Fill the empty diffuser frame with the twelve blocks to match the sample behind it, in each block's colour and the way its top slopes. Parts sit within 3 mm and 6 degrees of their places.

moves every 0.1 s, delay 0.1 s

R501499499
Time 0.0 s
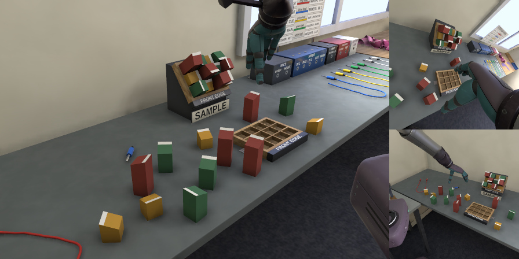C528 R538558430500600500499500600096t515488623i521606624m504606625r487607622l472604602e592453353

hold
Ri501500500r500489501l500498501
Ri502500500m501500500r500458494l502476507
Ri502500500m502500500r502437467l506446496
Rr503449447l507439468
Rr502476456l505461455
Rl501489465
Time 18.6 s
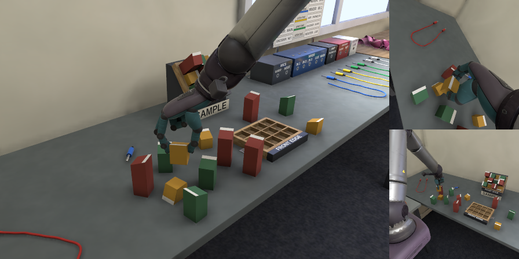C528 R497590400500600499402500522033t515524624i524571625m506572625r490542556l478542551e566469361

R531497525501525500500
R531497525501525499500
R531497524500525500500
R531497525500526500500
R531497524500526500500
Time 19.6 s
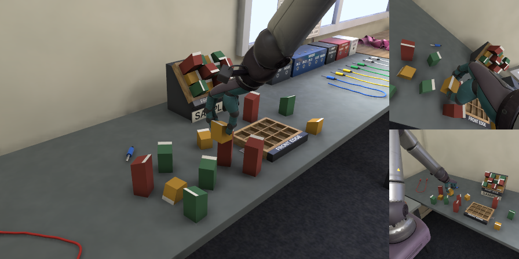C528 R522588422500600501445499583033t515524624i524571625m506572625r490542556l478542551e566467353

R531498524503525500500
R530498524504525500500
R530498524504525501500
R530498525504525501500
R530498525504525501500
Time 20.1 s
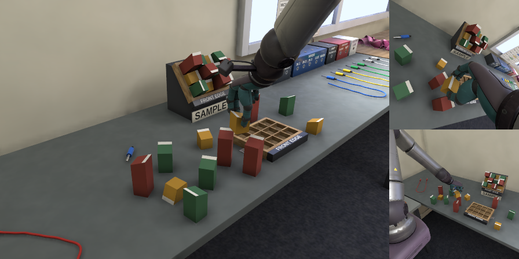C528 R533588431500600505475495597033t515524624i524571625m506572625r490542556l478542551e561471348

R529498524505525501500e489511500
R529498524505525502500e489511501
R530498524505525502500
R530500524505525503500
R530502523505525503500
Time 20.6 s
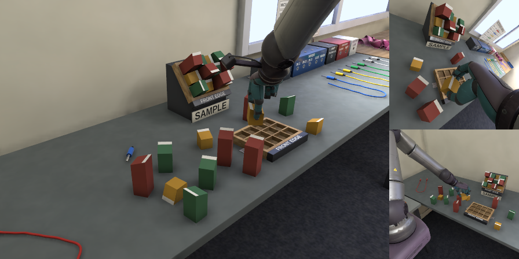C528 R545587442500599511511489599033t515524624i524571625m506572625r490542556l478542551e557475349

R529506523504525503500
R530509523504525503500
R528514522504525504500
R526518520504525504500
R522523517503525504500
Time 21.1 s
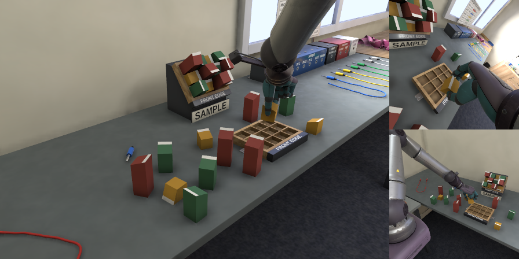C528 R557591452501598517545484588033t515524624i524571625m506572625r490542556l478542551e551484355

R518528514502524504500
R513529509501522504500
R508527505501518504500
R505523502501512503500
R503520501
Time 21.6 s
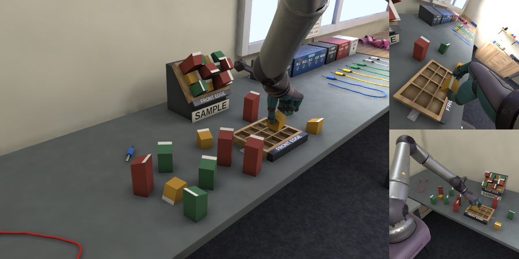C528 R562602456501598520571486569033t515524624i524571625m506572625r490542556l478542551e546494363

R502515500500503500500
R501509500
hold
hold
hold
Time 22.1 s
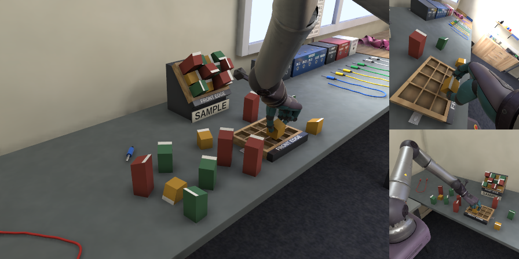C528 R562607457501598520574486566033t515524624i524571625m506572625r490542556l478542551e545498364

R500504499500500501500
R499508499
R499511499
R500510499
R502506498
R504503496
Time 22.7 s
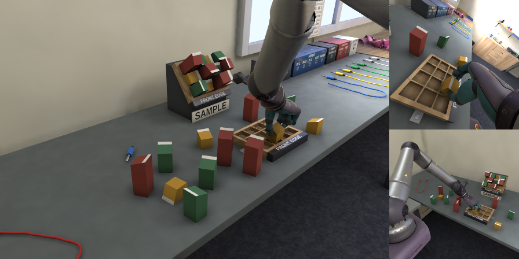C528 R562610456501598520574486566033t515524624i524571625m506572625r490542556l478542551e544500364

R501501496496500498500e504495507
R498501498492500496500e510490519
R498503503485500498500
R501504507482500502500
R502504507486500504500
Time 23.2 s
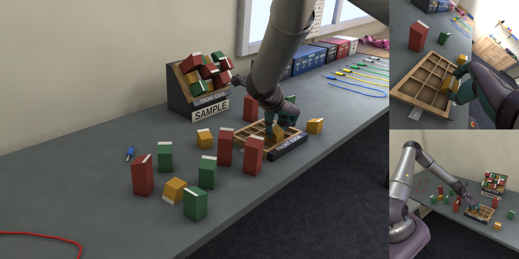C528 R562611456504599510574491567033t516524624i524572625m507572625r490542556l478542551e549496374

R502504505492500504500
R501505502
R501506501
R501505501
hold
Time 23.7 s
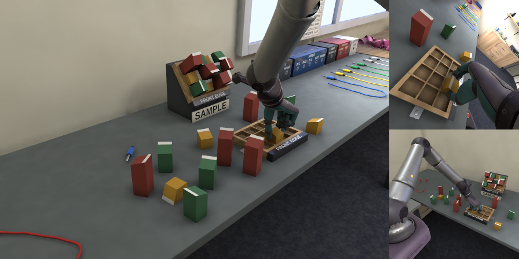C528 R562614457500600500574500567033t516524624i524572625m507572625r490542556l478542551e552495380

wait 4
R502501500
hold
hold
R501502500t500508498i500496499m500496499
Rt500501500i500501500m500500501
R501501500t500498500i500503500m500502500
R502499500t500496500i500504500m500505500
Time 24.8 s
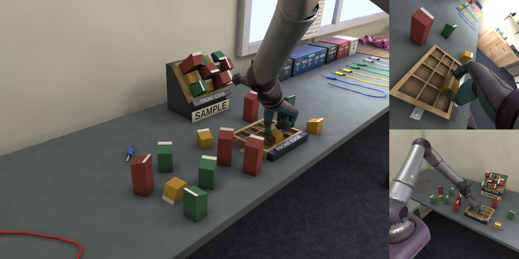C528 R562615457500600500574500567035t515522624i524572625m507572625r490542556l478542551e552495380

R503490501t500489500i500510500m500511499r500499502l500499501
R506480503500499500500t500488500m500510500l501497503
R514471508t500491500r500499506l500499504
R524468514500498500500t500497500r500499504l500499503
R536473522500498500500l500501504
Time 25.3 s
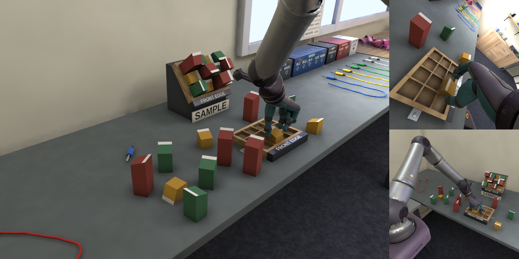C528 R564609459500600500574500568058t515510624i524583625m507584625r490541560l478540554e555490380

R545481529500498500500r500500502l501499504
R552489533500498500500r500500502l501499504
R555495535500498500500r500500502
R556497534500497500500r500500502
R554499533r500500502
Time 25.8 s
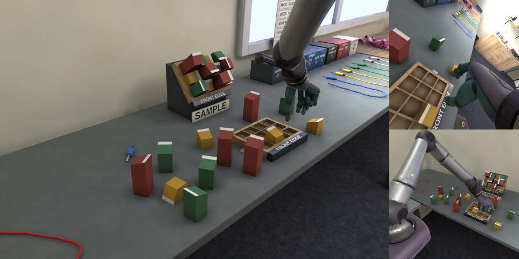C528 R583602471500600500572500570058t515510624i524583625m507584625r490540564l479539559e565486391

R548502529501498500500r500500502
R540505525501498500500
R528510517
R517512510
R508511504
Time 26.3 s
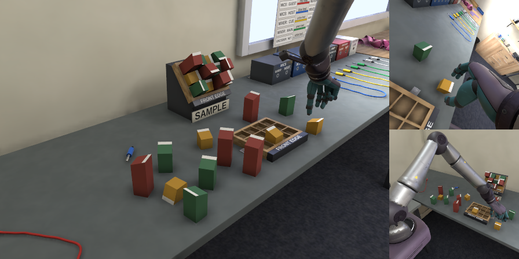C528 R600604482500600500569500572058t515510624i524583625m507584625r490540566l479539559e573489401

R504507502
hold
hold
hold
hold
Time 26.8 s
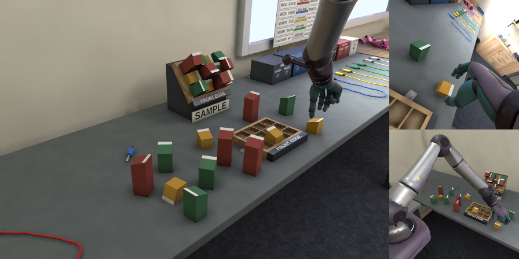C528 R601607483500600500569500572058t515510624i524583625m507584625r490540566l479539559e572490402

hold
R500500499
R500499498
hold
R500499499
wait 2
R501508500
R501516500500502501500
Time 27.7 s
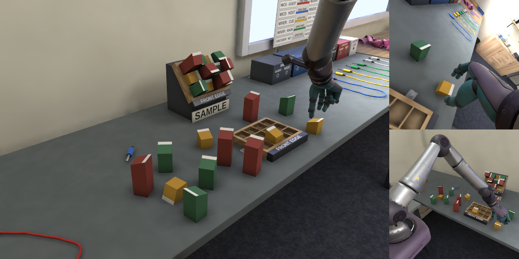C528 R601607483500600500569500572058t515510624i524583625m507584625r490540566l479539559e572491402

R501524500
R501526500
R500521500500500500500e497517508
R501515499
hold
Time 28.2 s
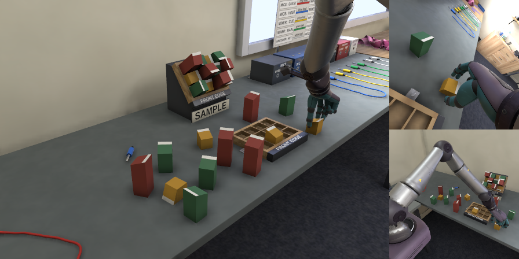C528 R601616483500600500570500571058t515510624i524583625m507584625r490540566l479539559e570498405

hold
hold
hold
Rt500512500i500488500m500488500
Ri500487500
Rt500512500i500488500m500488500
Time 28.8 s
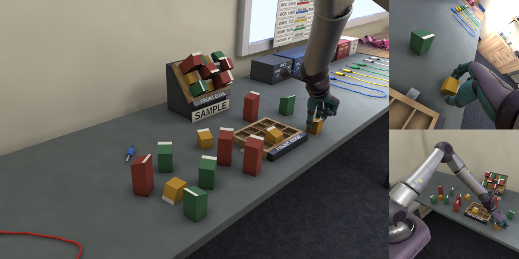C528 R601617483500600500570500571041t515518624i524574625m507575625r490540566l479539559e570498405

Rt500501500i499500500m500499500
Rt500506499i499498500m500498500r500500499l500500499
Rt501513497i499495499m499496498r500500497l501500497
Rt501516497i499492499m499493498
Rt501514497i499492498r500500497
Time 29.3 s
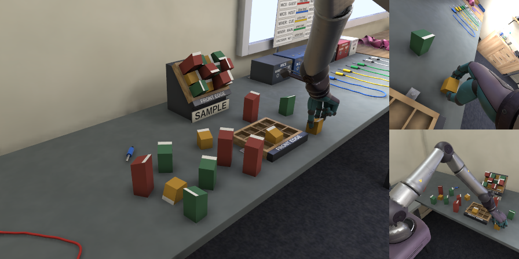C528 R601617483500600500570500571033t515523624i523572625m506572625r490540563l479539557e570498405

R500497500500498500500t501515497i499490498m500491498r500500497l501500497
R500492500500495500500
R499486499500490501500t501516496r500500497
R499480499499486503500r500500497l500500498
R496475499497482505500
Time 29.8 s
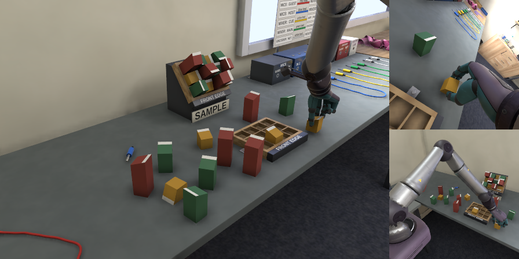C528 R600613483498600499562502579033t515523624i523571625m506571625r491540559l479539553e572494404

R494473500496480507500
R489473500495478508500r499501498l500501499
R486475500494478509500
R481478500493478509500
R478481499492478509500r500501499l500501499
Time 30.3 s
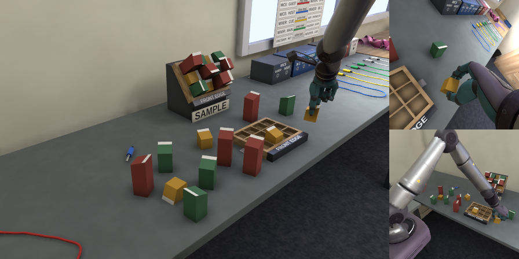C528 R596604483490599490537513592033t515523624i523571625m506571625r490540557l479540552e595479407

R474484499493477508500
R471487500493476507500
R469490499496476504500r500502499l500501499
R468493498499476502500
R467496496503476500500
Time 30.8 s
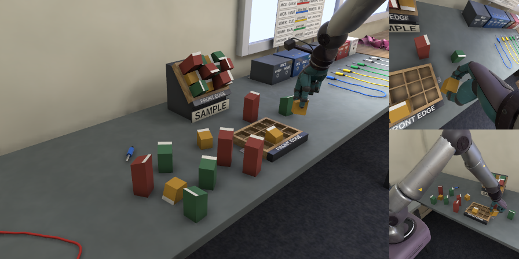C528 R584599482488597478504522597033t515523624i523571625m506571625r490542556l478542551e616478411

R468497496507477499500
R469499496510478498500
R471500495513480497500
R472500495515481497500
R473499494516481497500
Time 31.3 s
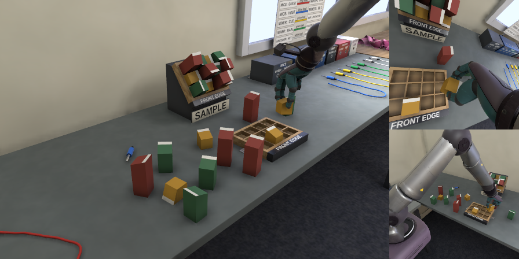C528 R571599481497599490474509596033t515523624i523571625m506571625r490543556l478542551e610478410

R474499494516481497500
R474499494516481497500
R474501495515481497500
R474503496514480497500e450511485
R477508496512480497500e463514492
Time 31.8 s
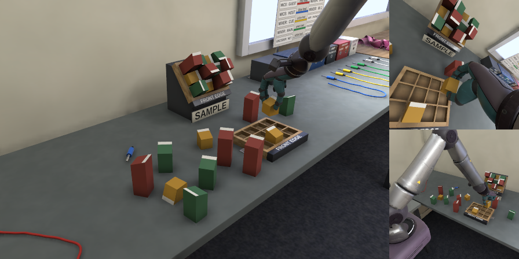C528 R560599480501599512448491585033t515523624i523571625m506571625r490543556l478542551e590478403

R482512497508482497500e478515501
R490516498505486498500
R496518499502491499500
R500517499
R501512500
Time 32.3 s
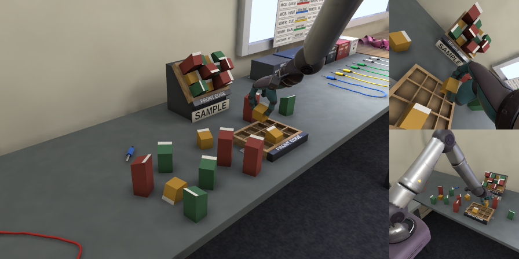C528 R555606480501598519432487572033t515523624i523571625m506571625r490543556l478542551e583484405

R501506500
hold
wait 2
R500503499
R501507498501501501500
R500509498
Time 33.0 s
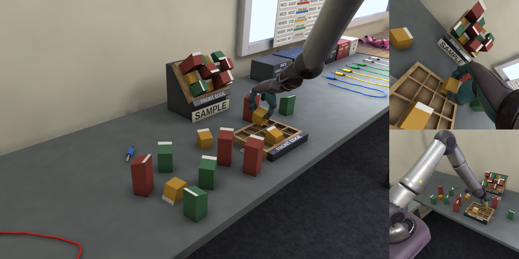C528 R555608480500598519433486573033t515523624i523571625m506571625r490543556l478542551e582486406

R500509498
R498505497
R498503495
R501501495496499502500
R504501496493499505500t500516496
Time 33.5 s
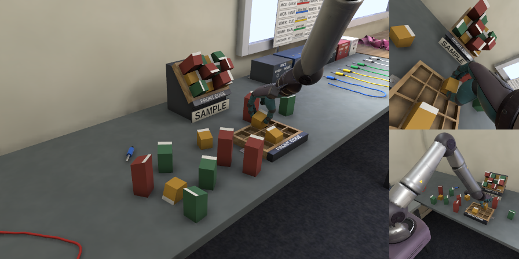C528 R555611479500598520433485573033t515523624i523571625m506571625r490543556l478542551e580488406

R505501499491499505500
R503501501491500503500
R501502500492500500500
R500502501492500498500
R500502500492499498500e533504515
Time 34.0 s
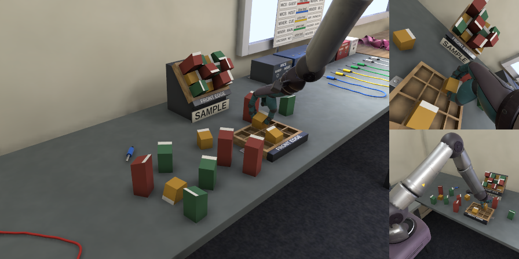C528 R555611479496600509433491574033t514523624i523571625m506571625r490543556l478542551e594487413

R500503499492499498500
R501502501493500498500e533508514
R501502503
R501503503499501499500e510507506
R501505502501500499500e504507505
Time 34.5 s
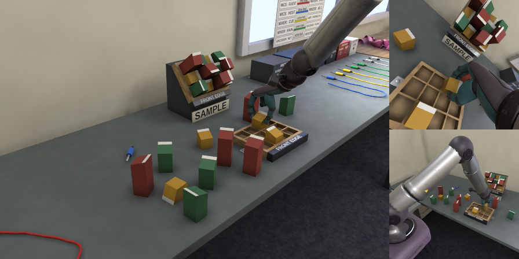C528 R555612480499600499433499574033t514523624i523571625m506571625r490543556l478542551e605490418

R501506501e506507506
R501505500e505506505
Re503504503
hold
hold
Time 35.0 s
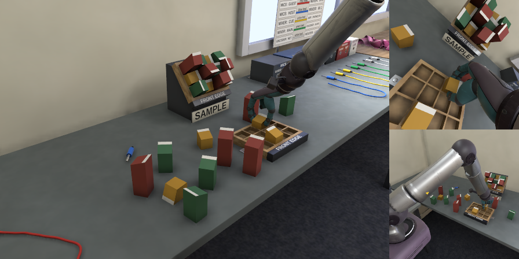C528 R555614480499600500433499574033t514523624i523571625m506571625r490543556l478542551e607492419

Rt501512498i500493499m500493498
Rt500504499i500497499m500498499
Rt500499500i500501500m500501500
R500498499t500497500i500503500m500503500
R499493499500497500500t500495500i500505500m500505500
R498486499500493500500t500488500i500513500m500512500r500500503l500499503
R494478496501487501500i500510500m500510500r500499504
R489474493501483501500t501493500m500506500r500498507l501498506
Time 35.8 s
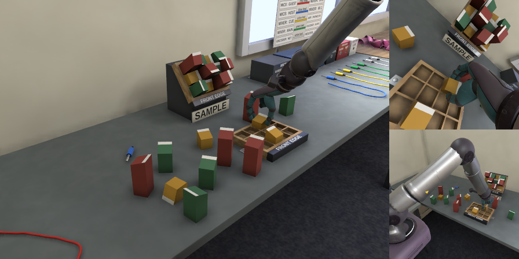C528 R554611480499600501428499570056t514512624i523583625m507582625r490542558l478541553e602489416

R481474489502480502500r500499504l500499503
R474478486502478503500r499500504e493493493
R467484483502476503500r500500502l500500502e495499497
R465489482502476504500r500500502
R462494481501476503500r500500502
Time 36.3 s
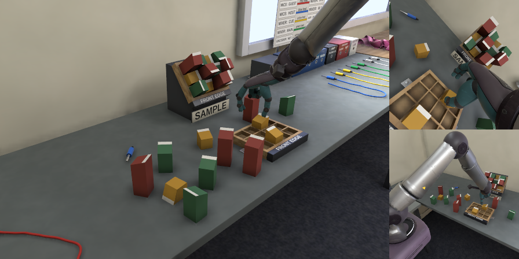C528 R543602475495600503410494544059t515509624i523584625m507584625r490541564l478540557e599486413

R462497481500476502500l501500502
R460499481500475500500r500499501
R461499482500476499500r500499501
R461499481500476498500
R461499481500476497500
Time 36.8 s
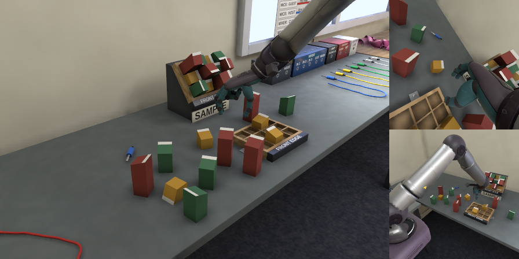C528 R527602468494600501401494510059t515509624i523584625m507584625r490540566l479540559e589491413

R461500481500476496500e471520497
R462501481500477496500e472522498
R467505484500479496500
R474508486500482497500
R483511491500486498500
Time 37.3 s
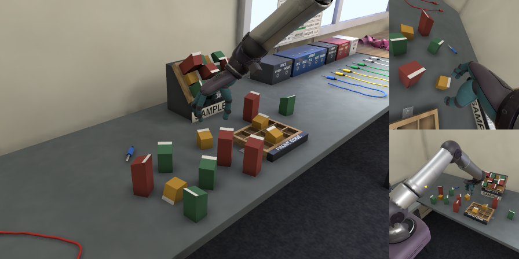C528 R513603461499600500402499481059t515509624i523584625m507584625r490540566l479540559e578499411

R491511494500490500500
R497508497500494500500
R499505499500496501500
hold
hold
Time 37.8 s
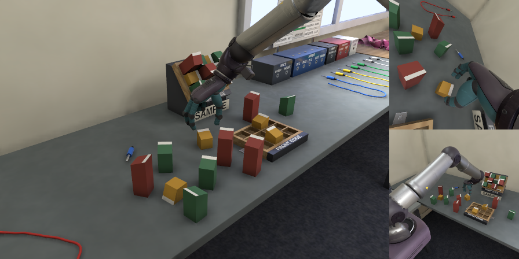C528 R509607459500600500405500469059t515509624i523584625m507584625r490540566l479540559e576504412

R501499500
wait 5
R502499500
hold
hold
R501507499
R500515499500499500500
